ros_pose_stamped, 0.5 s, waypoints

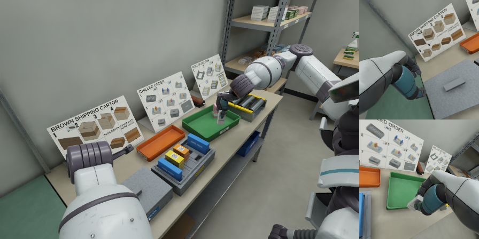R 610 -215 1071, 1 -2 -100, 73 -68 2, 11, tips 22 41 153, 29 73 155, 6 73 154. L 708 499 1125, 0 0 -100, -100 5 0, 48, tips 21 -24 153, 29 -92 155, 6 -92 155. Base. Camera 271 635 1671, 48 -65 -59, -80 -60 1
right_pose: {position: {x: 0.6101, y: -0.2151, z: 1.0710}, orientation: {x: 0.917, y: 0.398, z: -0.001, w: 0.010}}
right_gripper: {position: 0.0114}
right_thumb: {thumb_x: 0.0216, thumb_y: 0.0414, thumb_z: 0.1526}
right_index: {index_x: 0.0288, index_y: 0.0733, index_z: 0.1546}
right_middle: {middle_x: 0.0064, middle_y: 0.0730, middle_z: 0.1544}
left_pose: {position: {x: 0.7085, y: 0.4989, z: 1.1250}, orientation: {x: 0.688, y: -0.726, z: -0.002, w: 0.000}}
left_gripper: {position: 0.0476}
left_thumb: {thumb_x: 0.0214, thumb_y: -0.0241, thumb_z: 0.1535}
left_index: {index_x: 0.0295, index_y: -0.0920, index_z: 0.1547}
left_middle: {middle_x: 0.0061, middle_y: -0.0923, middle_z: 0.1546}
base: {forward: 0.0000, left: 0.0000, turn_left: 0.000}

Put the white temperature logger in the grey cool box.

right_pose: {position: {x: 0.6115, y: -0.0432, z: 1.0695}, orientation: {x: 0.767, y: 0.642, z: 0.003, w: 0.010}}
right_gripper: {position: 0.0002}
right_thumb: {thumb_x: 0.0255, thumb_y: 0.0751, thumb_z: 0.1383}
right_index: {index_x: 0.0286, index_y: 0.0498, index_z: 0.1451}
right_middle: {middle_x: 0.0068, middle_y: 0.0608, middle_z: 0.1490}
left_pose: {position: {x: 0.7084, y: 0.4986, z: 1.1251}, orientation: {x: 0.688, y: -0.726, z: -0.002, w: 0.001}}
left_gripper: {position: 0.0481}
left_thumb: {thumb_x: 0.0214, thumb_y: -0.0240, thumb_z: 0.1534}
left_index: {index_x: 0.0295, index_y: -0.0922, index_z: 0.1547}
left_middle: {middle_x: 0.0057, middle_y: -0.0923, middle_z: 0.1544}
base: {forward: 0.0000, left: 0.0001, turn_left: 0.000}
